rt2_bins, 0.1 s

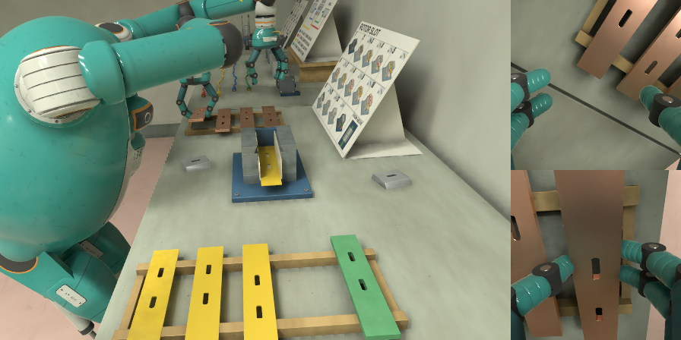R 292 224 48, 0 0 -100, -99 12 0, 34, tips 0 -26 144, 12 25 146, -12 25 146. L 513 297 121, 0 0 -100, -92 -40 0, 74, tips 0 46 146, 12 -45 147, -12 -45 147. Base. Camera 305 -941 401, 11 90 -43, 99 -15 -5

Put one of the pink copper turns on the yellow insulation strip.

0 128 128 129 128 128 128 217 128 128 128 128 128 128 128 128 128 128 128 128 128 128 128 104 128 128 128 128 128 128 128 128 128 128 128 128
